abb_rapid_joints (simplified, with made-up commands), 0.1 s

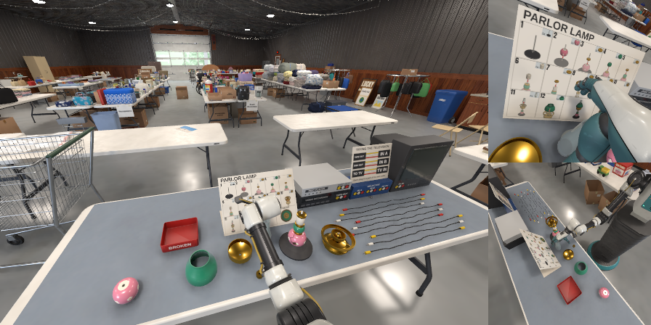R joints 29 9 82 -4 -67 36, 623 -318 933, 22 16 -96, 84 -54 10, 96, tips 15 -26 115, 21 120 115, 4 121 116, -12 122 112, -28 116 94. Torso joints 399. Base. Camera 82 -40 1530, 81 -35 -47, -40 -92 0
MoveAbsJ [29.2,8.6,81.8,-3.5,-66.9,36.1], v10, fine, tool0;
g_MoveTo 96.0;
Set_thumb [14.6,-25.7,114.6];
Set_index [20.9,120.2,115.3];
Set_middle [4.1,121.3,116.0];
Set_ring [-12.3,121.6,112.5];
Set_little [-27.8,115.6,93.6];
Set_torso [399.4];
Set_base [0.0,0.0,0.0];

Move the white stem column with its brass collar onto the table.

MoveAbsJ [30.5,13.4,85.6,-0.3,-69.1,45.0], v400, fine, tool0;
Set_thumb [15.1,-27.2,114.3];
Set_index [20.8,120.3,115.2];
Set_middle [4.1,121.8,116.0];
Set_ring [-12.3,121.7,112.8];
Set_little [-28.9,117.7,91.2];
